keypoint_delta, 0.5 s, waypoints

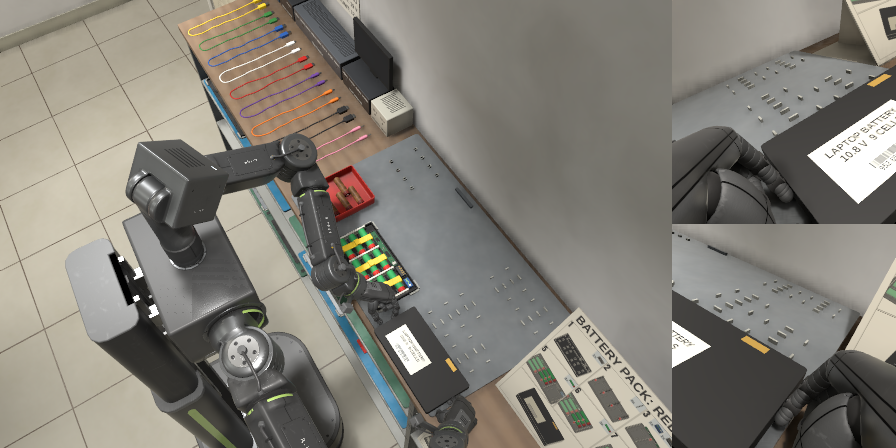R 146 1344 338, -25 91 34, 76 -4 65, 11, tips 13 22 104, 12 55 105, 5 37 63, -8 33 56, -17 33 50. L 26 1344 553, 16 91 -39, -95 4 -31, 11, tips 13 -22 105, 13 -55 105, 5 -36 62, -8 -34 56, -18 -32 50. Base. Camera 1370, -6 85 52, 100 7 0

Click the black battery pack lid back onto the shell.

R496462504497500497503500503t500500500i500503501m500500500r500500499l499500500 L502461498496498495504498497t500501500i500497502m500499500r500500500l500500500 B500500500
